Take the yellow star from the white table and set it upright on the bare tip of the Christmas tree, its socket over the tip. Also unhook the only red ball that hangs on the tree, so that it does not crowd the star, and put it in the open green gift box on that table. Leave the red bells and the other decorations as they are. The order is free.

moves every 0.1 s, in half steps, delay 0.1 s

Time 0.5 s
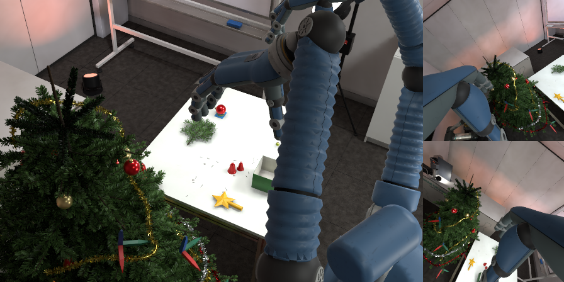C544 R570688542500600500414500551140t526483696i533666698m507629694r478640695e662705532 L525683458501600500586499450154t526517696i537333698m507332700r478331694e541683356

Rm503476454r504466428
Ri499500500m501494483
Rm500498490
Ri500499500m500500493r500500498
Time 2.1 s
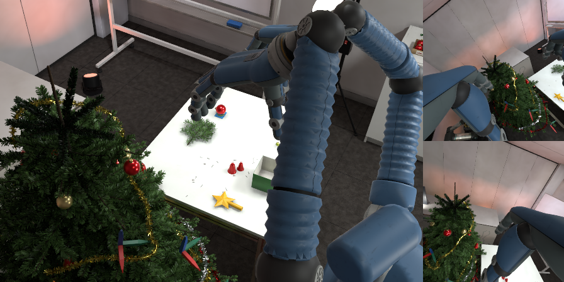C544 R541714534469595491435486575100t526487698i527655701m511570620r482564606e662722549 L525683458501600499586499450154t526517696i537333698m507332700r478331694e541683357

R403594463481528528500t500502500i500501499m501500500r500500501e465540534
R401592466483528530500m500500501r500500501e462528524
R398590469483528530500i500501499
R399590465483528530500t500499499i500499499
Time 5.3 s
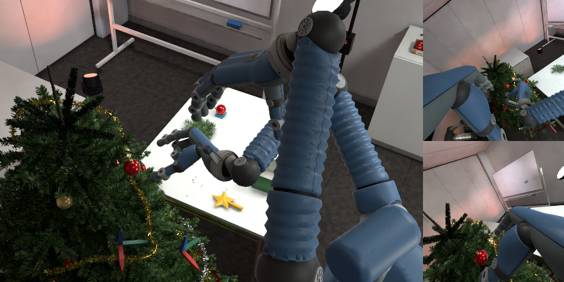C544 R471773513414550505506500600081t527502698i527647700m511570620r482564607e603729548 L525683458501600500586499450154t526517696i537333698m507332700r478331694e542683357

R449524495t500510500i500490500m500500501r500501500e452530497
R434532498t500511500i500489500m500500501r500500501
R426536499t500510500i500489500
R432534501t500509500i500489500
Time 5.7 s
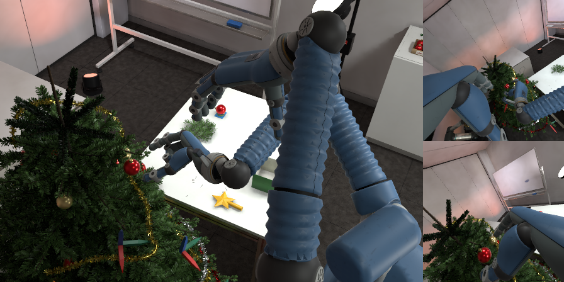C544 R463777513414551505506501600067t527511698i527637700m511570620r482565606e596733547 L525683458500600500586499450154t526517696i537333699m507332700r478331694e542683357

R443528500500498503500t500509500i500496500
R459522502t500508500i500495500
R470514500t500500499i500496500m500500499r500500499
R481508498t500503499i500491499m500500496r500501496
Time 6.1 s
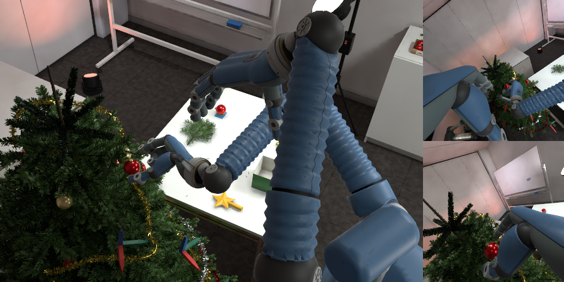C544 R452784514414551505506500600052t527522698i527629700m511570620r482565607e588736544 L525683458501600500586499450154t526517696i537333698m507332700r478331694e542683357

R490504497t499500500i500499500m500499500r500501500
R494502495t500507500i500496500m500500499r500500499
Rt500501500i500503500m500500502r500499502
R499498494
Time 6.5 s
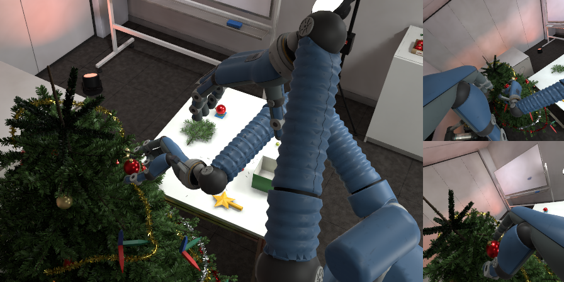C544 R449785514413550505506500600047t526524698i527623700m511570618r482565605e586737544 L525683458501600500586499450154t526517696i537333699m507332700r478331694e542682357

Rt500504500i500496500
Rt499513500i500489500r500500501
Rt499514500i500489500
Rt500512500i501489500
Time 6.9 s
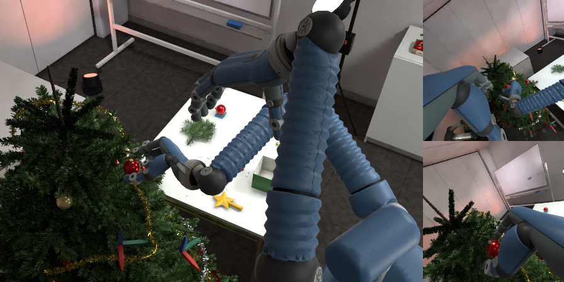C544 R449785514413550505505500600039t527530698i527619700m511570619r482564606e586737544 L525683458501600500586499450154t526517696i537333698m507332700r478331694e542683357

Rt501501500i500498500
Rt501504499i500495499m500500497r500501497
Rt501509498i501490498m500499495r500500495
Rt500511498i501489498m500499495r500500495
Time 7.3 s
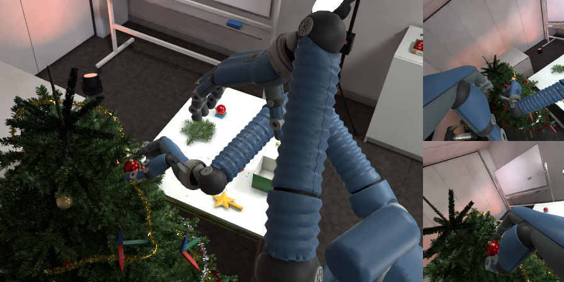C544 R449785514413550505505500600029t527537698i527613700m511570619r482565606e586737544 L525683458501600500586499450154t526517696i537333698m507332700r478331694e542683357

Rt500512498i501488498m500500495r500500495
Rm500500495r500500495
Rt501513498m500500495r500501495
Rm500500495r500501496
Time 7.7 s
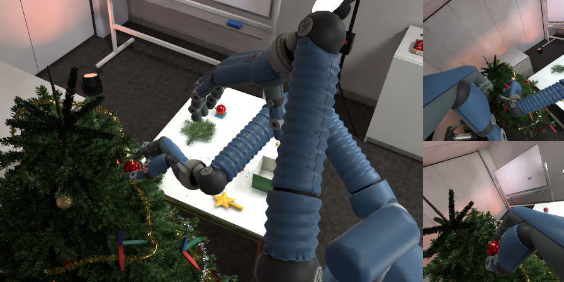C544 R449785514413550505505500600027t526538698i527612700m511570611r482565599e586737544 L525683458501600500586499450154t526517696i537333698m507332700r478331694e542683357

Rt501512498i502488498m500500495r500501496
Rm500500495r500501496
hold
Rm500502497r500502497
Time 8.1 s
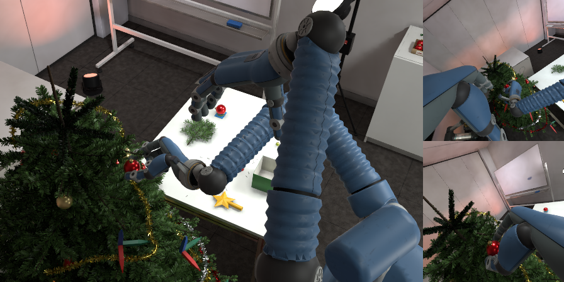C544 R449785514413550505505500600026t526539698i527612700m511569605r482566593e586737544 L525683458501600500586499450154t526517696i537333698m507332700r478331694e542683357

hold
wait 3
R504496498
hold
hold
